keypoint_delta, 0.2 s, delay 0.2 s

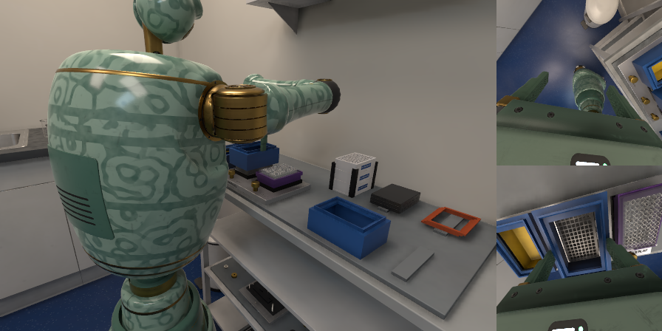R 25 257 978, 0 100 0, 61 0 -79, 95. L -349 181 1100, 0 100 1, 96 0 -26, 110. Base. Camera 400, 0 33 94, 100 -1 0

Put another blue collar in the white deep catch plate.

R500509500508500488491501511 L500500500 B500500500
